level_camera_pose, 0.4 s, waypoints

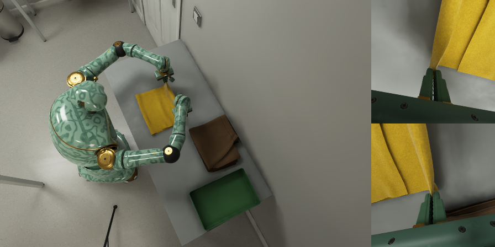R 63 1352 519, 5 100 2, 90 -5 43, 3. L -50 1353 764, 5 100 2, -90 6 -43, 4. Base. Camera 2224, 6 94 33, 100 -6 0
R516838380505600502590495543003 L487838441505600502410506457004 B500500500

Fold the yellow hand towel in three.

R508833376503600500591497542000 L479833437502600502410503457004
